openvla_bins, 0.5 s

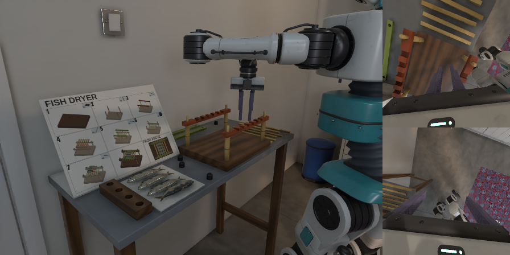R 734 -203 1098, 0 95 31, 82 17 -54, 128. L 223 -42 1040, 0 95 31, 97 7 -22, 25. Base. Camera 412, 0 -95 -31

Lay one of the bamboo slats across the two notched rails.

128 128 128 128 128 128 255 141 139 165 127 56 106 50 128 128 128
